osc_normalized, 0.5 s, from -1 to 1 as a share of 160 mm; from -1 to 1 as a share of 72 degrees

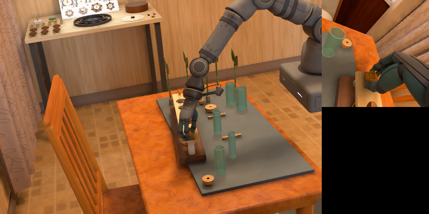R 581 197 112, 0 0 -100, 68 73 0, 20, tips 12 22 105, 18 55 106, 3 54 105. Base. Camera 752 1483 845, -6 -90 -43, -99 12 -11

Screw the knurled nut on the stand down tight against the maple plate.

[-0.001, -0.002, 0.001, 0.003, 0.001, -0.283, 0.87, 0.000, 0.000, 0.000, 0.000, 0.000, 0.000, 0.000, 0.000, 0.000, 0.000, 0.000, 0.000]
